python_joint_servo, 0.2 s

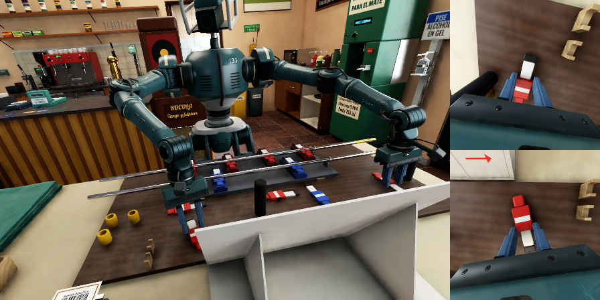R joints 88 25 -113 63 -88 54 26, 632 -178 32, 27 7 -96, 25 -97 0, 33. L joints 81 36 -101 32 -86 75 -4, 599 454 31, 0 9 -100, -2 -100 -9, 33. Torso joints 380. Base. Camera 1054 -136 438, -90 13 -43, 17 98 -7
right.servo_j([1.543, 0.432, -1.974, 1.096, -1.527, 0.935, 0.449])
right.gripper.move(0.033)
left.servo_j([1.412, 0.621, -1.756, 0.556, -1.498, 1.308, -0.068])
left.gripper.move(0.033)
torso.move(0.380)
base.move(0.000, 0.000, 0.000)

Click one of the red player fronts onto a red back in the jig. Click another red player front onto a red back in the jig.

right.servo_j([1.562, 0.442, -1.970, 1.115, -1.525, 0.951, 0.454])
right.gripper.move(0.001)
left.servo_j([1.432, 0.638, -1.759, 0.590, -1.503, 1.322, -0.053])
left.gripper.move(0.001)
